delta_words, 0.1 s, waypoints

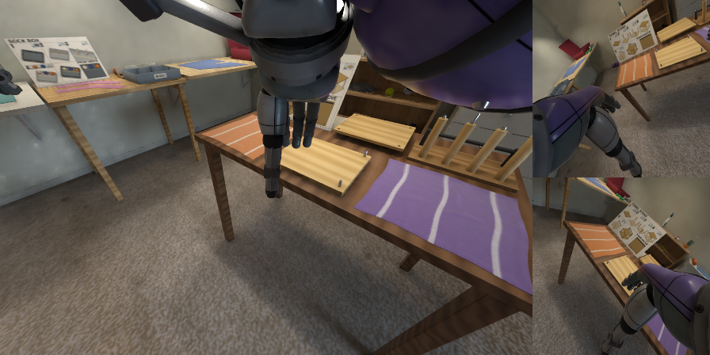R 22 141 220, 0 100 0, 26 0 97, 96, tips 15 -12 123, 21 106 124, 4 106 125, -13 107 122. L -356 59 216, 0 100 0, -26 0 -97, 96, tips 15 12 123, 21 -106 124, 4 -106 125, -13 -107 122. Base. Head 15 38. Camera 352, 0 62 79, 100 0 0

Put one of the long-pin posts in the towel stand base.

R right 0 tipaway 0 L right 0 B536568438
